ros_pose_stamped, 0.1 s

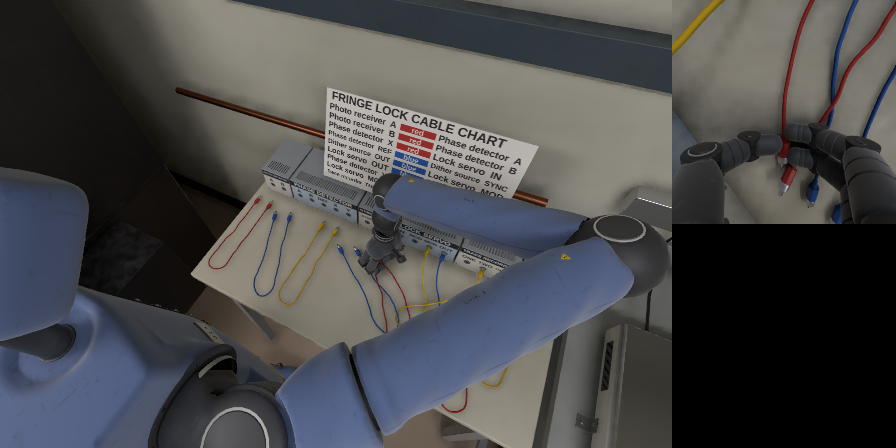R 606 -206 2, 0 0 -100, -87 49 0, 3, tips 0 -14 157, 15 10 160, -15 14 158. Base. Camera 135 -369 1001, 45 31 -84, 47 -88 -7
pose: {position: {x: 0.6063, y: -0.2056, z: 0.0024}, orientation: {x: -0.504, y: 0.864, z: 0.002, w: 0.001}}
gripper: {position: 0.0030}
thumb: {thumb_x: 0.0000, thumb_y: -0.0136, thumb_z: 0.1568}
index: {index_x: 0.0152, index_y: 0.0096, index_z: 0.1600}
middle: {middle_x: -0.0152, middle_y: 0.0144, middle_z: 0.1584}
base: {forward: 0.0000, left: 0.0000, turn_left: 0.000}

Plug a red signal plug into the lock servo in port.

pose: {position: {x: 0.6061, y: -0.2057, z: 0.0006}, orientation: {x: -0.503, y: 0.864, z: 0.000, w: 0.000}}
gripper: {position: 0.0005}
thumb: {thumb_x: 0.0000, thumb_y: -0.0010, thumb_z: 0.1495}
index: {index_x: 0.0152, index_y: -0.0035, index_z: 0.1529}
middle: {middle_x: -0.0152, middle_y: 0.0026, middle_z: 0.1534}
